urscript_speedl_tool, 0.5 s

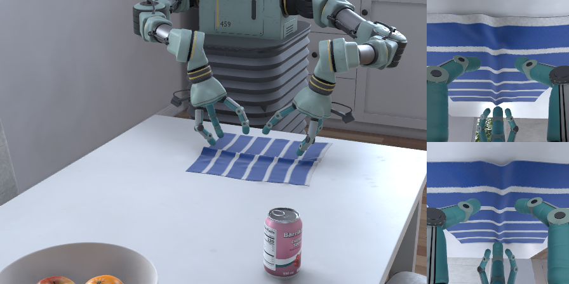R 17 602 1697, 33 94 -11, 72 -17 67, 71, tips 0 -34 147, 29 17 146, -55 32 147. L 199 604 1636, -32 94 11, 17 17 -97, 83, tips 0 34 147, 29 -17 147, -69 -40 147. Camera 657, 0 34 94, 100 1 0

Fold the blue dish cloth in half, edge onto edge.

speedl(in_tool([0.002, 0.002, 0.004, 0.00, 0.00, 0.00]), a=5) # right
rq_move(113) # right
set_thumb([0.000, 0.000, 0.000]) # right
set_index([0.000, 0.000, 0.000]) # right
set_middle([-0.022, 0.012, 0.000]) # right
speedl(in_tool([0.004, -0.001, 0.002, 0.00, 0.00, 0.00]), a=5) # left
rq_move(108) # left
set_thumb([0.000, 0.000, 0.000]) # left
set_index([0.000, 0.000, 0.000]) # left
set_middle([0.000, 0.000, 0.000]) # left
